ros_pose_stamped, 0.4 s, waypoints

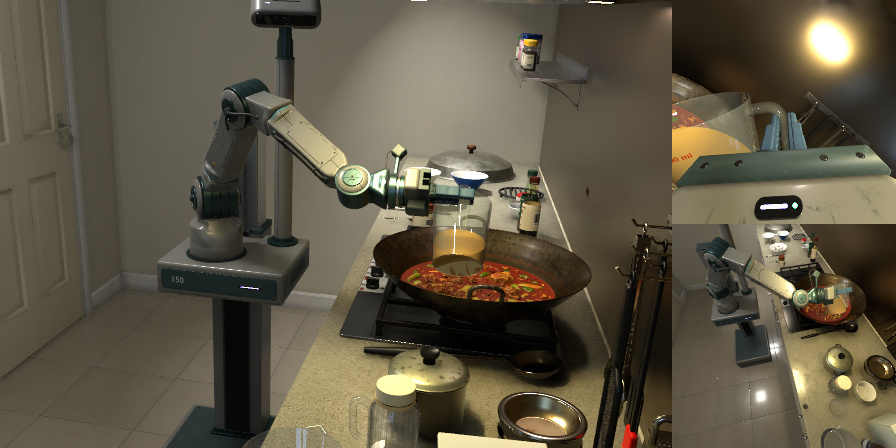R 436 661 353, 0 100 0, 72 0 69, 10. Camera 1737 652 691, -94 -18 -30, -20 98 3
pose: {position: {x: 0.4362, y: 0.6614, z: 0.3526}, orientation: {x: -0.277, y: -0.651, z: -0.649, w: 0.279}}
gripper: {position: 0.0096}

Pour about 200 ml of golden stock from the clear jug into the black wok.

pose: {position: {x: 0.4190, y: 0.6597, z: 0.3502}, orientation: {x: -0.224, y: -0.672, z: -0.667, w: 0.231}}
gripper: {position: 0.0000}
